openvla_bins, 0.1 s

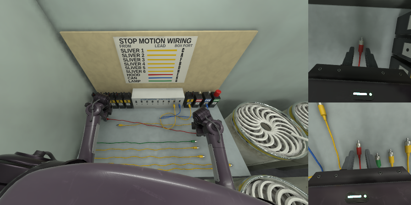R 290 194 667, 26 62 74, -13 78 -61, 28. L -343 109 734, -25 59 77, 3 -79 62, 28. Base. Head 10 52. Camera 680, 0 -61 -79

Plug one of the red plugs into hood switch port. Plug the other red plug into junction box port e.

128 128 130 128 128 131 65 127 128 130 128 128 128 65 128 128 128 128 128
